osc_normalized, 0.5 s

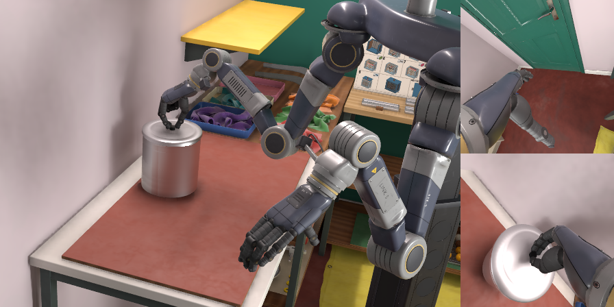R 440 -508 215, -1 -5 -100, 94 -33 1, 10, tips 15 33 124, 23 60 125, 7 58 125, -11 43 56, -22 42 51. L 455 301 301, 0 0 -100, -98 -19 0, 96, tips 15 29 113, 21 -123 113, 4 -123 114, -13 -124 111, -29 -119 91. Base. Camera 896 1106 910, -34 -84 -42, -94 33 9

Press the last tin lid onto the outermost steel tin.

[-0.005, 0.003, -0.019, 0.000, 0.000, 0.000, 1.00, 0.000, 0.000, 0.000, 0.000, 0.000, 0.000, 0.000, 0.000, 0.000, 0.000, 0.000, 0.000, 0.000, 0.000, 0.000, 0.000, 0.000, 0.000, 0.000, 0.000, 0.000, -1.00, 0.000, 0.000, 0.000, 0.000, 0.000, 0.000, 0.000, 0.000, 0.000, 0.000, 0.000, 0.000, 0.000, 0.000, 0.000, 0.000, 0.000, 0.000]
